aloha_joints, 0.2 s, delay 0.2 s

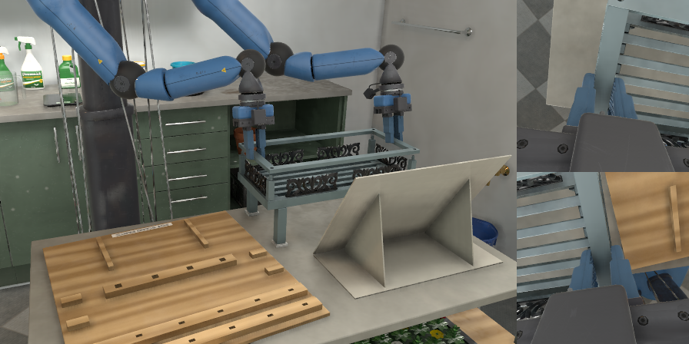R joints -51 35 71 -11 -100 58, 476 207 1066, 21 -4 -98, -17 -99 1, 20. L joints 44 42 58 12 -91 -53, 559 619 1067, 25 -4 -97, -17 -99 0, 20. Torso joints 845. Base. Camera 1489 -437 1492, -78 50 -37, 54 84 2
[0.774, 0.733, 1.016, 0.210, -1.593, -0.925, 0.21, -0.889, 0.614, 1.236, -0.189, -1.746, 1.017, 0.21, 0.845, 0.000, 0.000, 0.000]

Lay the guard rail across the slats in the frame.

[0.773, 0.715, 1.032, 0.214, -1.583, -0.926, 0.00, -0.893, 0.597, 1.248, -0.194, -1.736, 1.021, 0.00, 0.845, 0.000, 0.000, 0.000]
